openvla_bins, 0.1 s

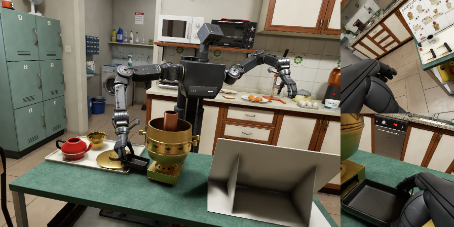R -183 203 963, 40 90 14, -27 27 -92, 63, tips 11 4 105, 20 80 106, 5 80 105, -8 36 47, -18 35 43. L 675 -111 1248, -8 95 29, -21 -30 93, 81, tips 13 10 103, 18 -89 104, 3 -90 105, -11 -90 102, -24 -88 86. Base. Camera 532, 8 -95 -29

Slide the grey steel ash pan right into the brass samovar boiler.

131 127 127 129 126 135 153 129 128 128 128 128 128 128 128 128 128 128 128 128 128 128 128 128 128 128 128 128 255 128 128 128 128 128 128 128 128 128 128 128 128 128 128 128 128 128 128
